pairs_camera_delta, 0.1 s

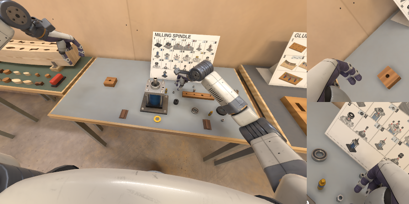R 156 -98 690, -16 62 77, -9 -79 61, 12, tips 15 28 125, 15 65 126, 6 44 74, -10 40 66, -21 39 60. L -382 -218 535, 0 61 79, -30 75 -59, 61, tips 15 -9 124, 24 -84 125, 7 -85 125, -10 -40 66, -22 -39 60. Camera 548, 0 -61 -79

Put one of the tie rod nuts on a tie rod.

R: position x=-11 y=+6 z=+14 rotation rx=+0.0 ry=-0.3 rz=+0.3 grip=+1 thumb thumb_x=+0 thumb_y=+0 thumb_z=+0 index index_x=+0 index_y=+0 index_z=+0 middle middle_x=+0 middle_y=+0 middle_z=-1 ring ring_x=+0 ring_y=+0 ring_z=-1 little little_x=+0 little_y=+0 little_z=+0 | L: position x=+1 y=+0 z=+0 rotation rx=+0.1 ry=-0.2 rz=-0.1 grip=-1 thumb thumb_x=+0 thumb_y=+0 thumb_z=+0 index index_x=+0 index_y=-1 index_z=+0 middle middle_x=+0 middle_y=+0 middle_z=+0 ring ring_x=+0 ring_y=+0 ring_z=+0 little little_x=+0 little_y=+0 little_z=+0
